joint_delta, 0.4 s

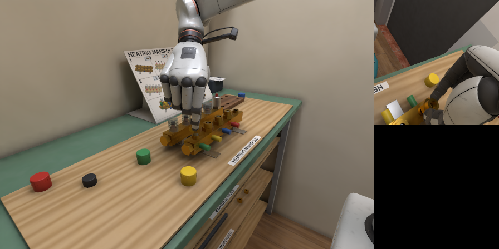R joints -3 19 85 -10 119 -164, 527 129 116, 0 0 -100, -57 82 0, 7, tips 21 46 177, 22 84 178, 10 64 89, -14 61 79, -31 59 72. Torso joints 325. Base. Camera 209 499 321, 63 -66 -41, -73 -68 -2

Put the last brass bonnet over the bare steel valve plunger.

R500504509509483502493t502520494i503480493m500500500r500500499l500500501 B500500500
